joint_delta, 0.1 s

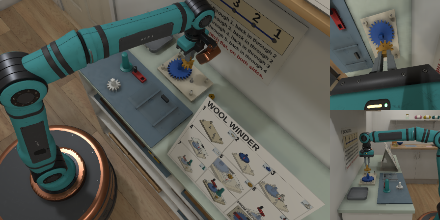R joints -13 7 88 0 84 78, 720 147 138, 0 0 -100, 91 42 0, 12. Base. Camera 410 -445 1001, 16 41 -90, 96 -28 4

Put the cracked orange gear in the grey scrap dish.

R442498502502501557488 B500500500
